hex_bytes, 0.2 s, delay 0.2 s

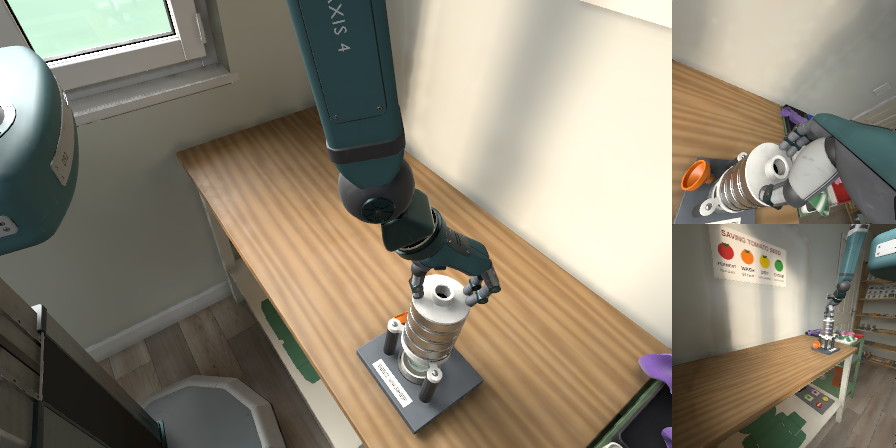R 155 465 314, 0 100 0, 100 0 -1, 56, tips 15 11 124, 21 82 125, 4 82 125. Camera 718, 0 72 69, 100 0 0

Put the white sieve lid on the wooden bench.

80280280780080080092B80180F8018007D28008007D87FF
